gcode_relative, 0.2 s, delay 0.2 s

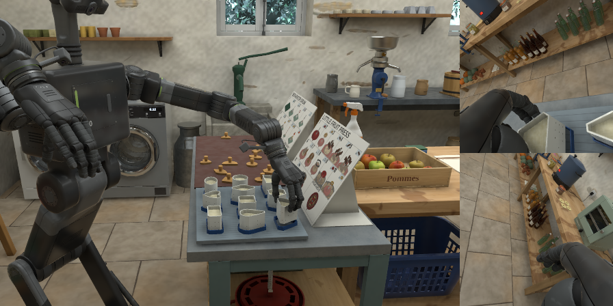R 371 -361 362, 0 0 -100, 100 0 0, 96, tips 15 -12 123, 21 106 124, 4 106 125, -13 107 122, -28 104 102. L 586 192 89, 1 1 -100, -88 47 0, 50, tips 15 -13 124, 24 -79 126, 7 -79 126, -10 -42 56, -22 -42 51. Base. Camera 902 -796 587, -43 85 -32, 89 45 0

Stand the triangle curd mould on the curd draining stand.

T2 G91 G1 X-0.6 Y0.4 Z0.3 A0.0 B0.0 C0.0 S35.7
